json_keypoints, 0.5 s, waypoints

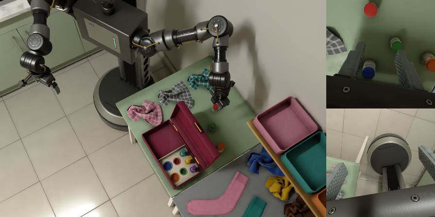R 540 -17 405, 0 0 -100, 0 -100 0, 110. L 93 701 191, -6 3 -100, 49 87 0, 47. Base. Camera 889 772 1753, -36 -18 -91, -51 86 3
{"right": {"points": [540.5, -16.6, 524.9, 540.4, 48.4, 404.9, 540.4, -81.6, 404.9]}, "left": {"points": [100.3, 697.0, 310.5, 109.4, 730.5, 190.9, 76.7, 671.9, 190.8]}, "base": [0.0, 0.0, 0.000]}

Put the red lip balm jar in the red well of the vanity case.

{"right": {"points": [540.1, -16.6, 525.1, 540.0, 48.3, 405.0, 540.0, -81.7, 405.1]}, "left": {"points": [43.9, 691.8, 191.0, 54.6, 724.3, 71.1, 22.7, 665.2, 71.1]}, "base": [0.0, -0.1, 0.000]}
